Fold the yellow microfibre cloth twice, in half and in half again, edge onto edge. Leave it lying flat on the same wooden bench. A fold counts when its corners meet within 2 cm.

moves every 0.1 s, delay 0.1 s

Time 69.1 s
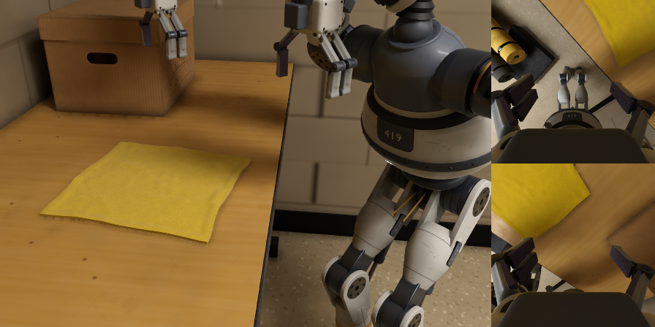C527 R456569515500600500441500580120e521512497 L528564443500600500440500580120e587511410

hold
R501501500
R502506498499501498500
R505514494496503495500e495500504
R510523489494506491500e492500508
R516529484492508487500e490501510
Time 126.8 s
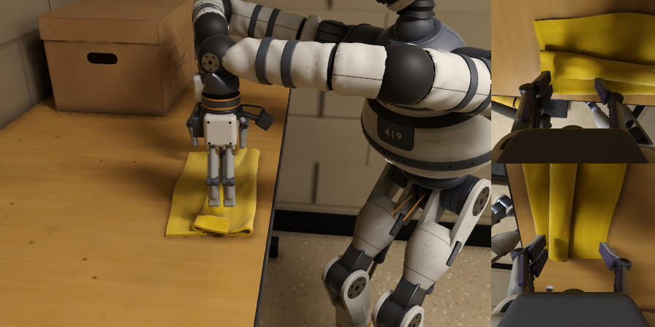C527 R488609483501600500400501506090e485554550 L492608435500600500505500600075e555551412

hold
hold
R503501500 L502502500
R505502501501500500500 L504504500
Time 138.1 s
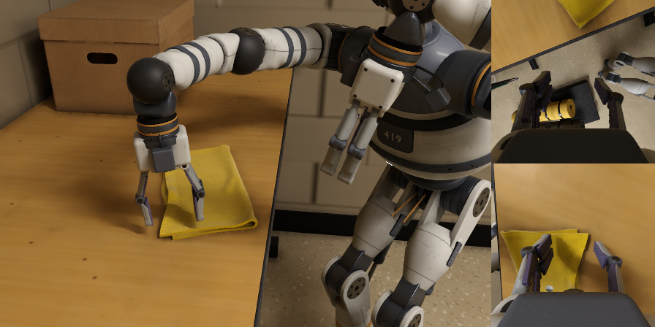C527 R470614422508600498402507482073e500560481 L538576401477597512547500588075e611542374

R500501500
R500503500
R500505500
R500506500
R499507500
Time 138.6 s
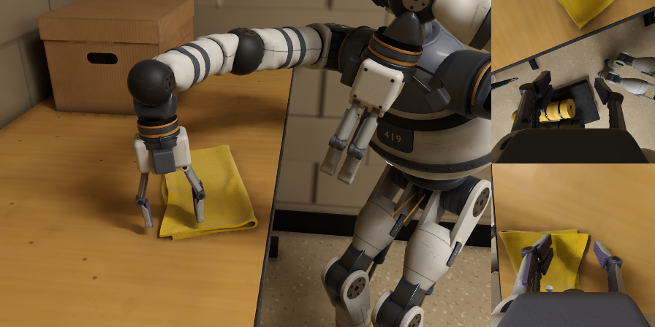C527 R470615422508600498402507482073e499561481 L538577401477597512547500588075e611542374

R499507500500500501500
R500507500
R500506500
R500505500
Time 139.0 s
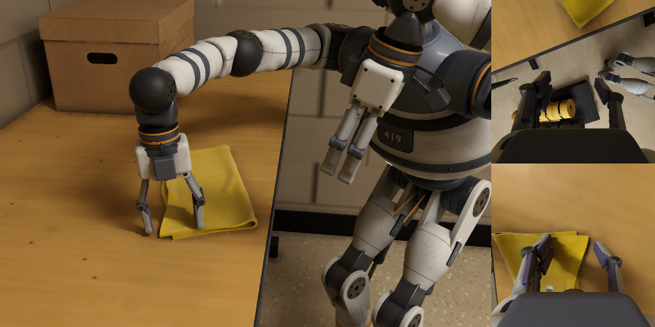C527 R470618422507600498402506482073e499561482 L538576401477597512547500588075e611542374

R500503500
R500502500
hold
hold
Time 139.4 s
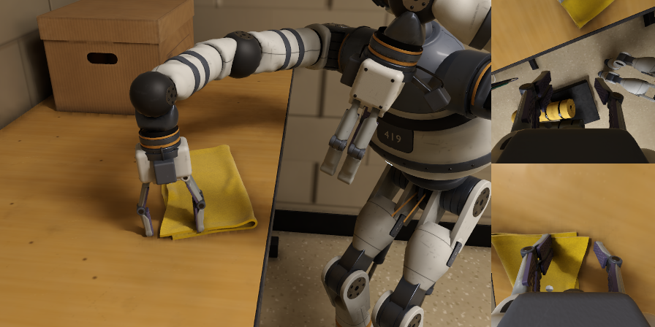C527 R470619422507600498402506482073e498562482 L538576401477597512547500588075e611542374

hold
R503500500499500501489
R505499500
R504499501
hold
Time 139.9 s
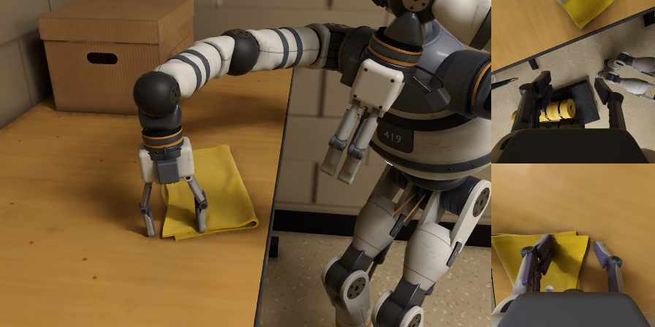C527 R472619422506600497402505482073e497561484 L538576401477597512547500588075e611542374

hold
R499501500
hold
hold
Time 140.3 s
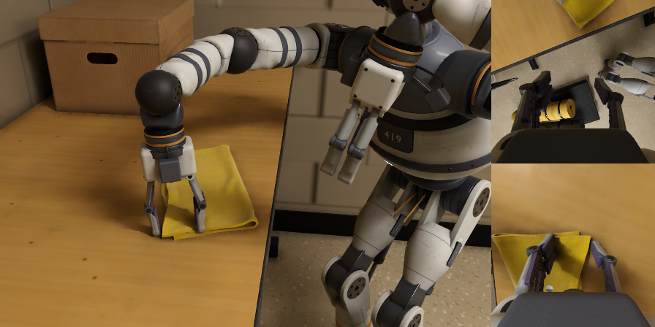C527 R472619422506600497402506482062e497561484 L538576401477597512547500588075e611542374

R501500500500500500490e499503501
R503500501
R503500501
hold
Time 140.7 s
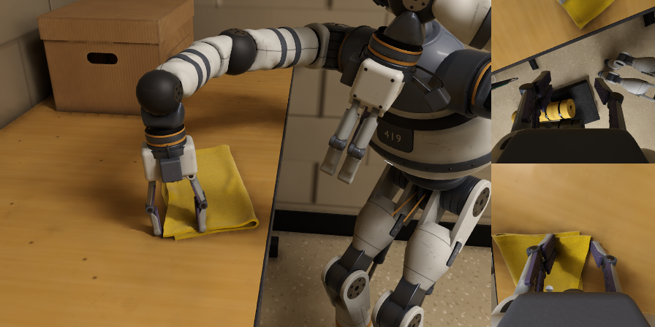C527 R473619422506600497402506482062e496561485 L538576401477597512547500588075e611542374

hold
hold
hold
hold
R502500500500500501490
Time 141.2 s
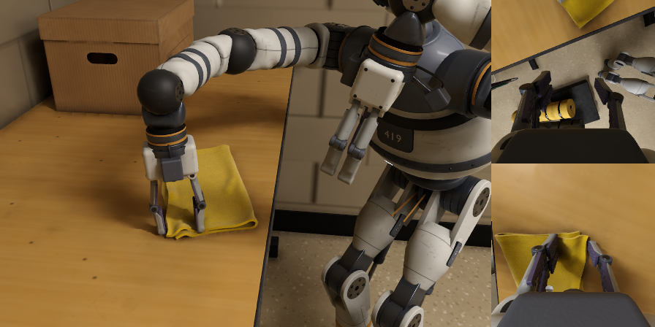C527 R473618423506600497402506482052e496561485 L538576401477597512547500588075e611542374

R503500500500500502490
R502500500500500501490
hold
hold
